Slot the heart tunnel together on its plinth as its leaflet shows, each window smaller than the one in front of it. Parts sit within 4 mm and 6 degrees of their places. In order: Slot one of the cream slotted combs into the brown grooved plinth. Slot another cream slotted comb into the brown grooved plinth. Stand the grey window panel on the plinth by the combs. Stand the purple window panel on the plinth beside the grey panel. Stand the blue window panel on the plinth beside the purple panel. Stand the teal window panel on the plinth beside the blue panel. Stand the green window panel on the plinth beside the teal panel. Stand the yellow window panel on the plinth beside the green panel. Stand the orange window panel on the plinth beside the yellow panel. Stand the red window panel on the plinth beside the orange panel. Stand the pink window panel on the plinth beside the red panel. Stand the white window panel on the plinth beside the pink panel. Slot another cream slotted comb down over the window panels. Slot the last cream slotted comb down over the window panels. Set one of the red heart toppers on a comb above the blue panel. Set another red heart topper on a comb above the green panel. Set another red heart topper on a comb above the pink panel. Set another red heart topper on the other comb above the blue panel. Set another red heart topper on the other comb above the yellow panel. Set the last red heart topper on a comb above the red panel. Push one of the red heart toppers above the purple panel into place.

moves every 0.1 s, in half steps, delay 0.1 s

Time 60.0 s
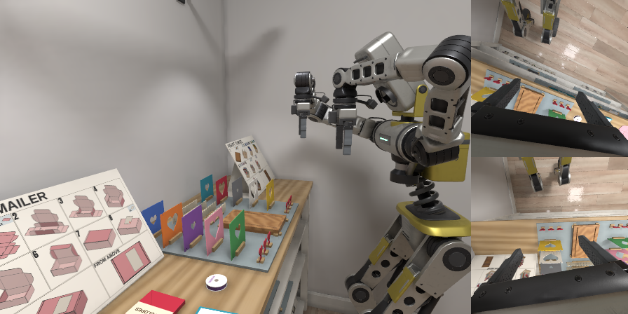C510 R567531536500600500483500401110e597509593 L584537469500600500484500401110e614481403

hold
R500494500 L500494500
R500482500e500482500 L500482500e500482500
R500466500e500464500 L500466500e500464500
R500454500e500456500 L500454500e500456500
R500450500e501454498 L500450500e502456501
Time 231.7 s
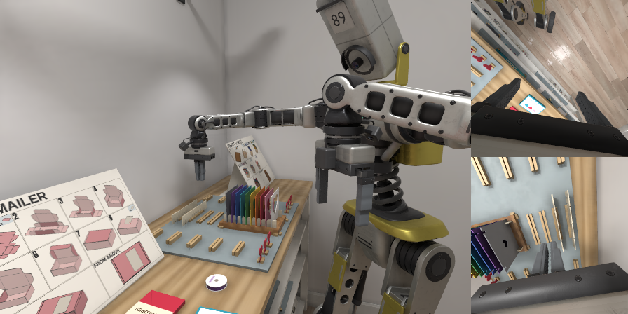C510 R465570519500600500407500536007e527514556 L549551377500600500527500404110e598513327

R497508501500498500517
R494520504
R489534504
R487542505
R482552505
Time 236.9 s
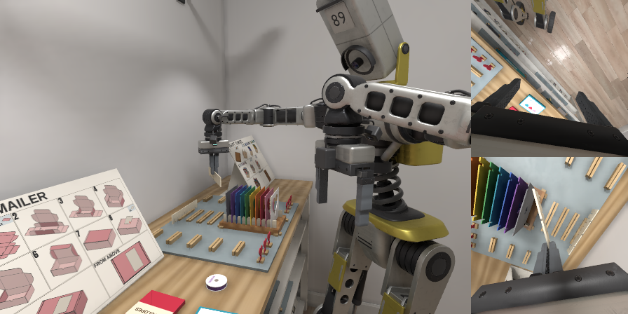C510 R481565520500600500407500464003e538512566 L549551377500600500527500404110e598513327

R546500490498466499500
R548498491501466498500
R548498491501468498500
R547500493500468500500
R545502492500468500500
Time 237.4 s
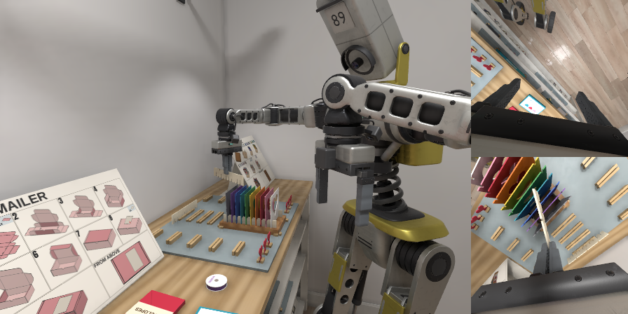C510 R494564518500600500423500436003e545511571 L549551377500600500527500404110e598513327

R546500490500468500500
R547500489499466497500
R549500489499466497500
R546500490500468500500
R544500490500468500500
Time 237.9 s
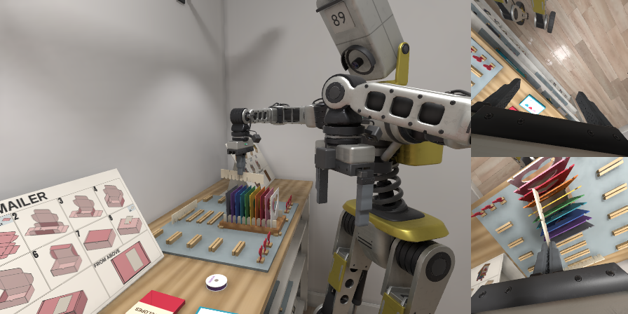C510 R508564515500600500447500415003e551511574 L549551377500600500527500404110e598513327

R543504489500472500500
R540508490500480500500
R532512493501488498500
R523514493
R514512493
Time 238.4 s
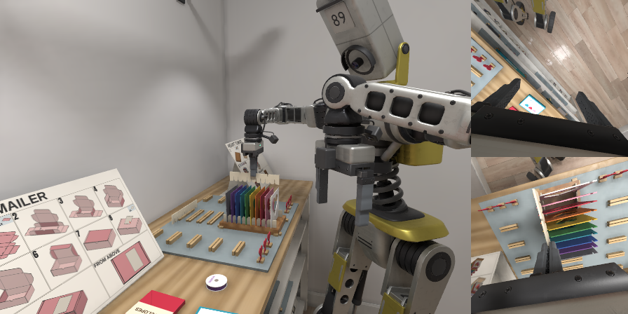C510 R518566513500600500465500406003e554511575 L549551377500600500527500404110e598513327

R508508497
R503504499
hold
hold
R500502500499500502500
R498506499
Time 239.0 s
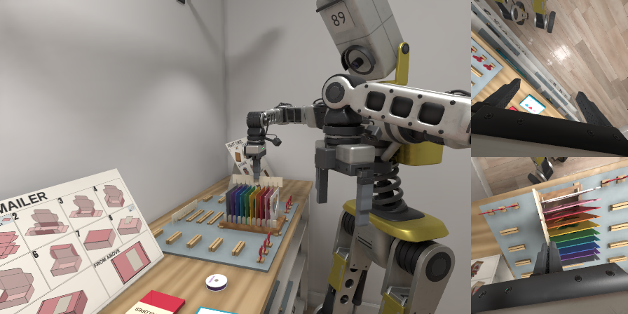C510 R520568512500600500465500406003e554511575 L549551377500600500527500404110e598513327

R500510500
R500512500
R500510500
R500510500
R500510500
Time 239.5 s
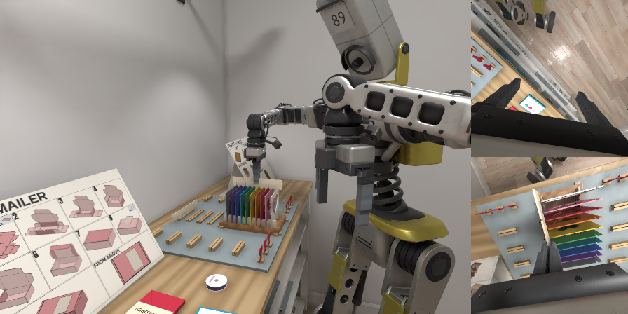C510 R520571512500600500465500406003e554511575 L549551377500600500527500404110e598513327

R500508500
R501508498
R501510498
R498510499
R498508499
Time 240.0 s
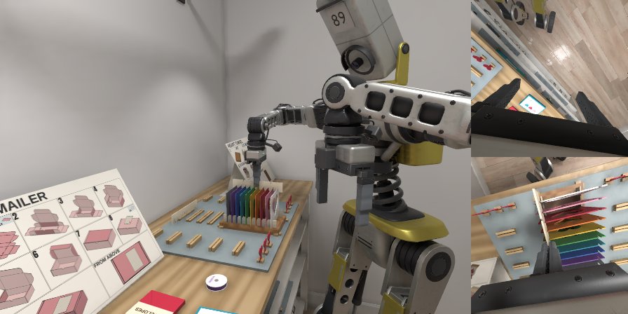C510 R520573512500600500465500406003e554512575 L549551377500600500527500404110e598513327

R500508500
R502510501
R502510501
R500508500
R500506500
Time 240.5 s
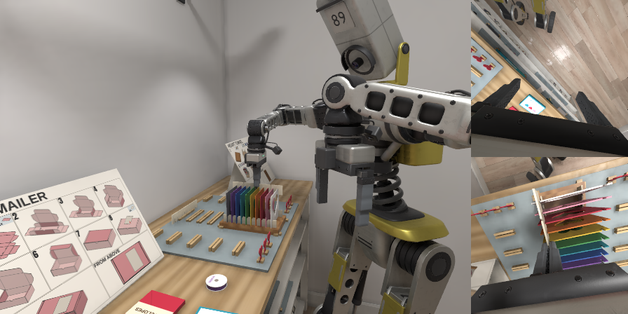C510 R520576512500600500465500406003e554512575 L549551377500600500527500404110e598513327

R500506500
hold
hold
R500504500500502500517
R500502500
hold
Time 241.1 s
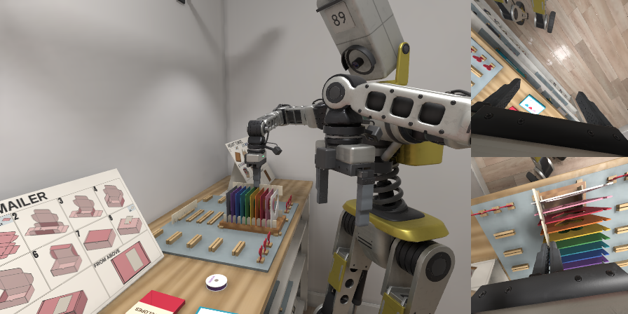C510 R520576512500600500464500407020e554512575 L549551377500600500527500404110e598513327

R498500499
R498494499
R498484499
R498470499
R496462500500502500500
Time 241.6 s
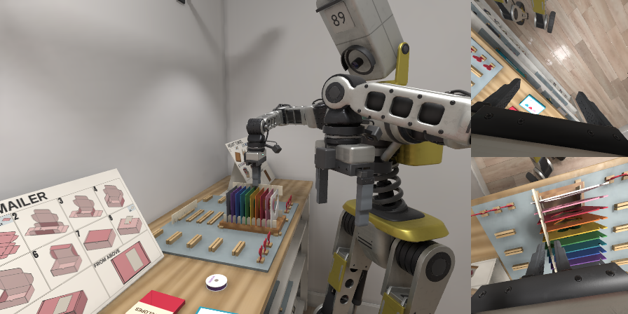C510 R519572512500600500464500407020e554511575 L549551377500600500527500404110e598513327

R481468502500512500500
R466482506500524500500
R458492509500530500500
R456498510500532500500
R454500510500532500500
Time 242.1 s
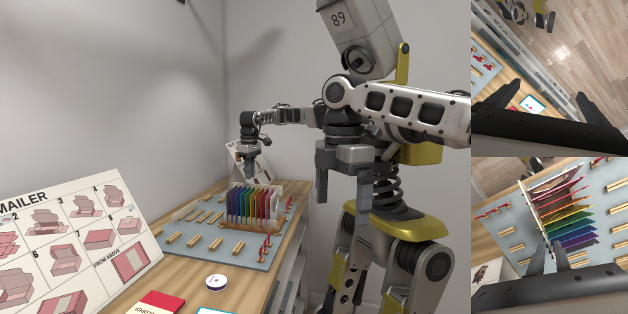C510 R511567514500600500445500417020e551511574 L549551377500600500527500404110e598513327

R452502509500534500500
R452502509500534500500
R452502509500534500500
R449502510500534500500
R448502512502534501500
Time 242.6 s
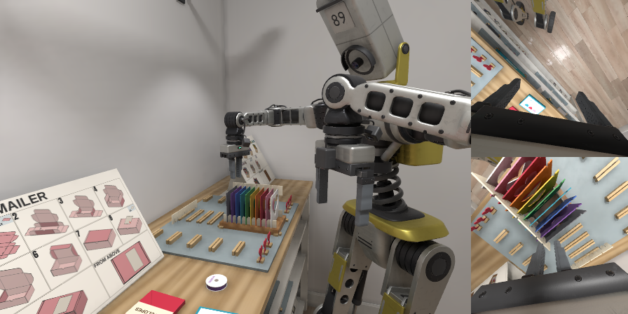C510 R497568516501600500421500439020e545513570 L549551377500600500527500404110e598513327

R451502511501532503500
R452502509499532502500
R450504508500534500500
R448508507500534500500
R447512506499532502500
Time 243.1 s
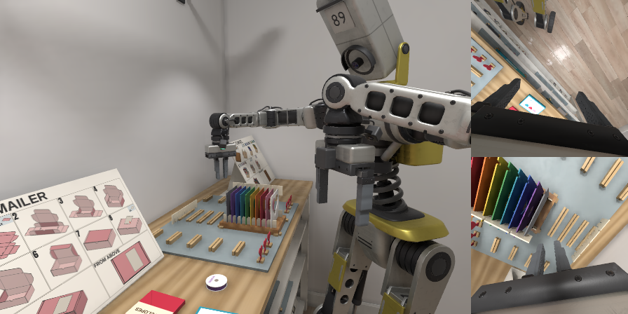C510 R483569519500600500405500467020e538515565 L549551377500600500527500404110e598513327

R446518508501532503500
R444526512502534501500
R441534513500534500500
R440542512500534500500e466490469
R440546512501534503500 Le500500500
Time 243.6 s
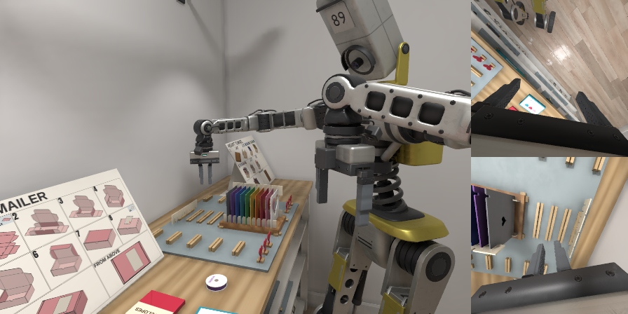C510 R467578521501600500400501499020e529516557 L549551377500600500527500404110e598514327

R438542515501534503500
R440548516500532500500
R439552514500532500500
R443554509499530502500
R460556506501520503500
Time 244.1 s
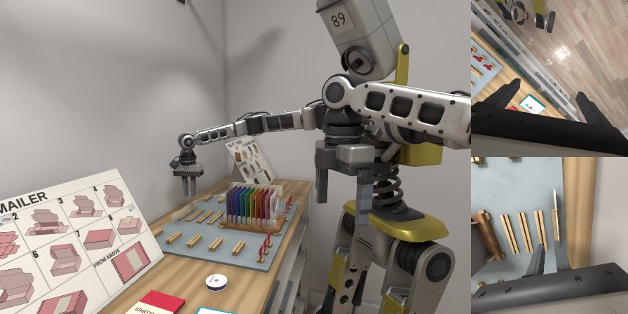C510 R450591525500600500405500530020e519521542 L549551377500600500527500404110e598513327

R480554504501510503500
R493546501499504502500
R497536501
R500522500500500500500
R500514500
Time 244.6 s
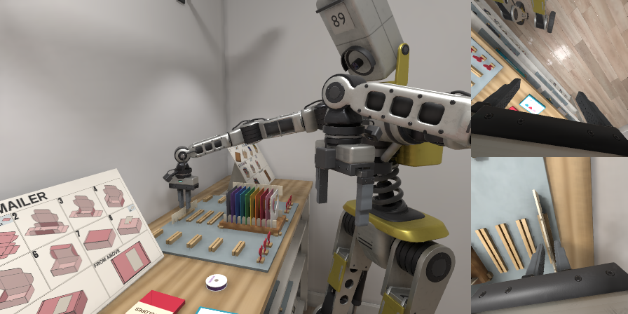C510 R448602526500600500406500535020e516527535 L549551377500600500527500404110e598513327

R500506500
R501502498
hold
hold
R502496501500500500490
R502494501
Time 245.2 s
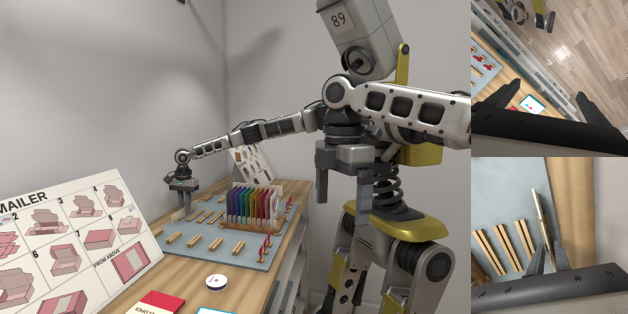C510 R448602525500600500406500535020e516527535 L549551377500600500527500404110e598513327

hold
hold
hold
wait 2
R500500500500500500491
hold
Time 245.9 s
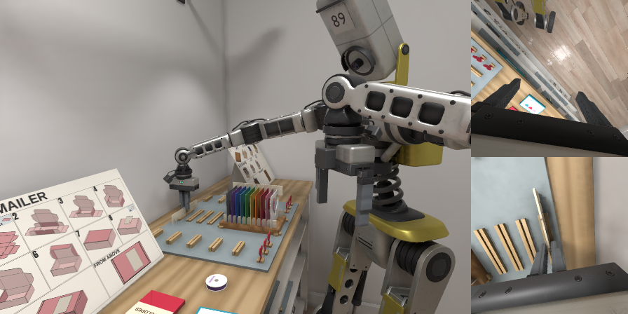C510 R448602526499600500406500535002e517527536 L549551377500600500527500404110e598513327

hold
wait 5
R500494500
R498488499
R497480501
R500472500
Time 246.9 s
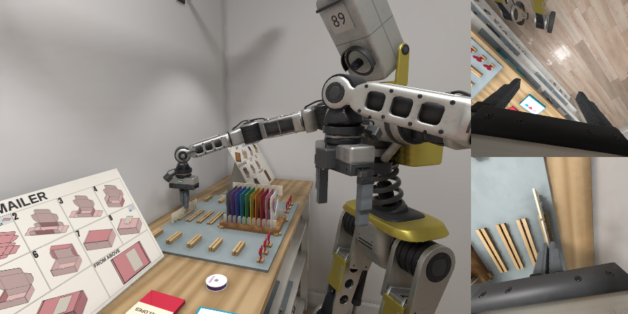C510 R448600525500600500406500535003e517526536 L549551377500600500527500404110e598513327

R503460499500498500500
R506448496500494500500
R518442490500486500500
R529442480500476500500
R533444476501472498500
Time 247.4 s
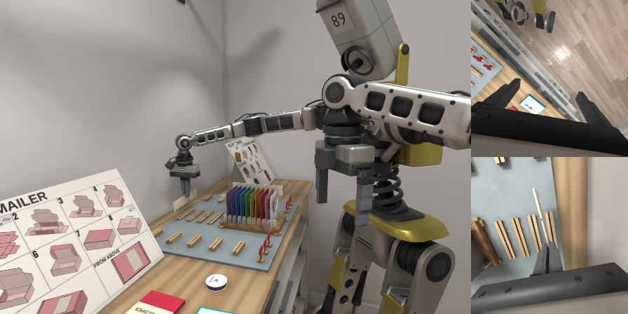C510 R451585523499600500403499524003e520519545 L549551377500600500527500404110e598513327

R534448474501470498500
R537448473498468499500
R537448473498466499500
R537450473501468498500
R535456472501468498500
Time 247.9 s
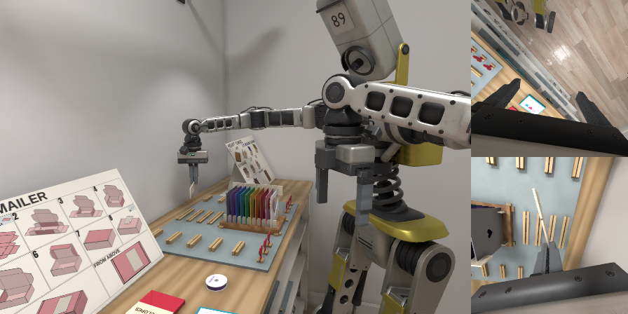C510 R461571516499600500400499494003e524513552 L549551377500600500527500404110e598513327

R536466475501468498500
R540476475498468499500
R542484475498468499500
R542490475500468500500
R543496474501468498500
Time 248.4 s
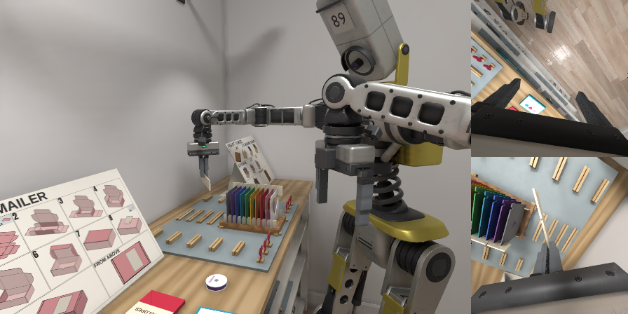C510 R472564509499600500407499464003e527511556 L549551377500600500527500404110e598513327

R545500474501468498500
R547500475500468500500
R547500475500468500500
R545500474499468497500
R546500473499468497500
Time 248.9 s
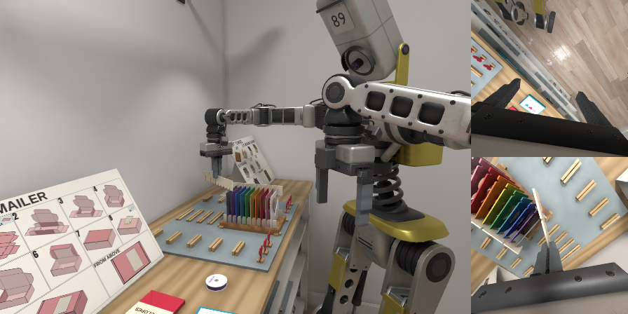C510 R485564502500600500423500437003e530511558 L549551377500600500527500404110e598513327

R546500473500468500500
R547500475500468500500
R547500475500470500500
R547500475500470500500
R547500475500468500500
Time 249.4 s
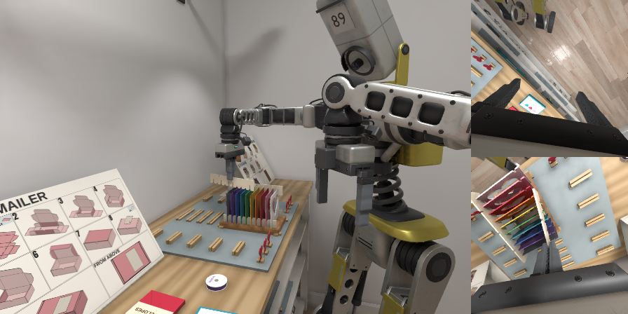C510 R498564495499600500445500416003e530512559 L549551377500600500527500404110e598513327

R545500474501468498500
R539504476501474498500
R535510481498480499500
R528514487498488499500
R521514492
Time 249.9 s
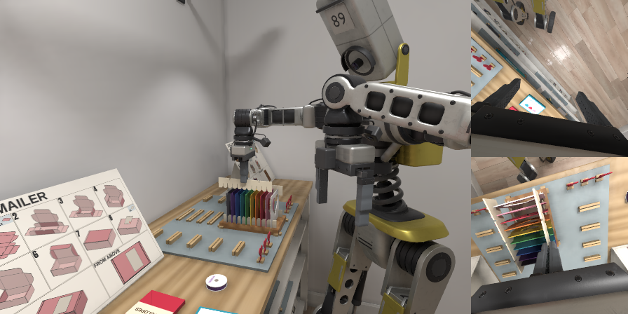C510 R509566489500600500465500406003e529513558 L549551377500600500527500404110e598513327

R516510494
R511508496
hold
hold
hold
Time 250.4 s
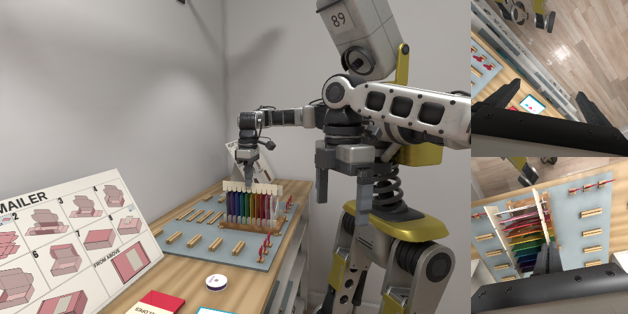C510 R511568488500600500465500406003e529513558 L549551377500600500527500404110e598513327

R498502499
R498506499
R498510499
R500510500
R500510500
R502510501
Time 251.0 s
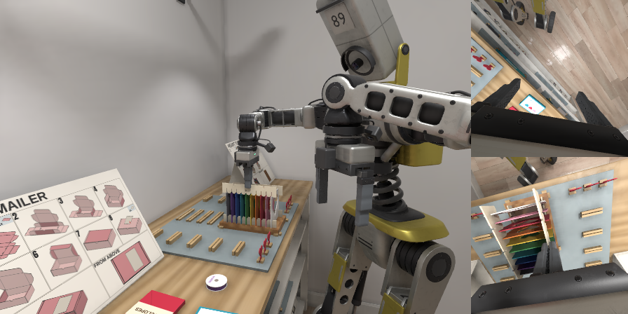C510 R511570488500600500465500406003e529514558 L549551377500600500527500404110e598513327

R502510501
R499510502
R498510499
R501510498
R501510498
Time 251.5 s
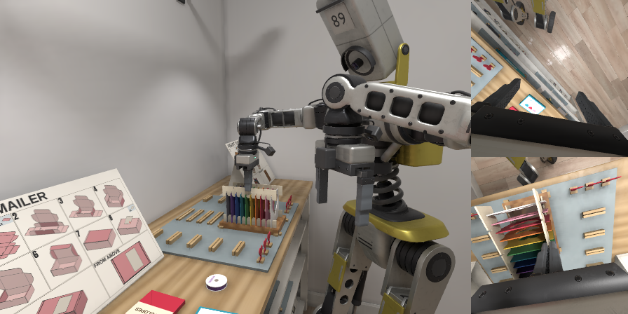C510 R511573488500600500465500406003e529515558 L549551377500600500527500404110e598513327

R500508500
R499508502
R500510500
R500510500
R500506500
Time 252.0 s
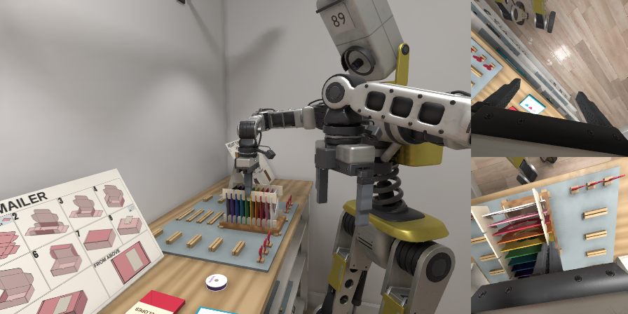C510 R511576488500600500465500406003e529516558 L549551377500600500527500404110e598513327

R500504500
R500504500
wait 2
R500502500502500501517
hold
R500500500
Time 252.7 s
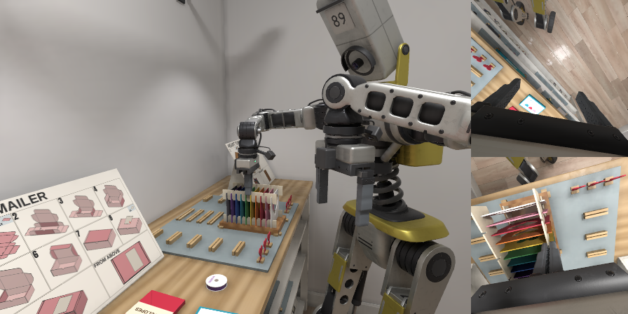C510 R511576488500600500465500406020e529516558 L549551377500600500527500404110e598513327

hold
R499494502
R497484501
R498472499500502500500
R502466496500506500500e496482498
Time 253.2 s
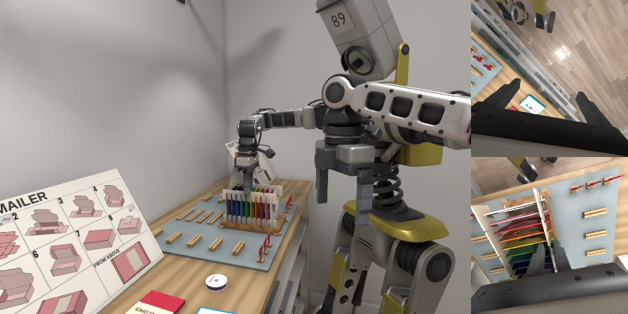C510 R511572488500600500464500407020e529515558 L549551377500600500527500404110e598513327

R505474489500514500500
R507486481500522500500
R508496477500528500500
R509500476500530500500
R510500474500532500500
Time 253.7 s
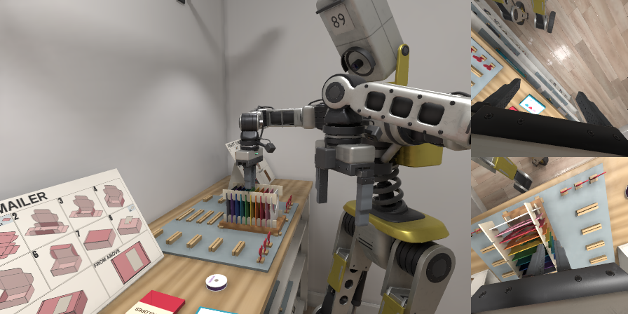C510 R513569483500600500445500416020e526514554 L549551377500600500527500404110e598514327

R510500474498532499500
R510500474498530499500
R510500474500530500500
R510500474500532500500
R507500475500532500500
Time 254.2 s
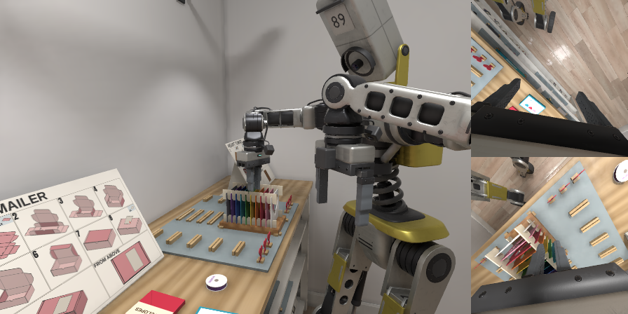C510 R515569476500600500423500437020e521515548 L549551377500600500527500404110e598514327

R509502476500532500500
R509504476500532500500
R509506476500530500500
R509506476500530500500
R510510478500532500500
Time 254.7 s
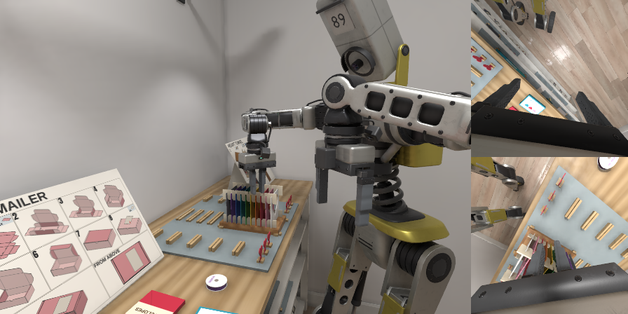C510 R518570469500600500407500463020e517516541 L549551377500600500527500404110e598514327

R509514480500532500500
R509516480499532502500
R509518480499532502500
R509524480498530499500
R510530483498530499500
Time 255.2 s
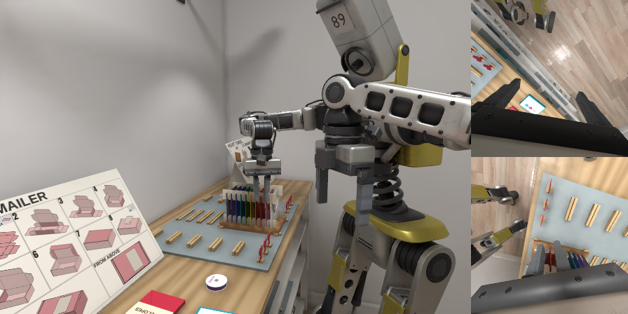C510 R521575463500600500400500492020e515520535 L549551377500600500527500404110e598514327

R510532483500532500500
R510534483500532500500
R512536483500532500500
R511538485500530500500
R511550485500528500500e501524483
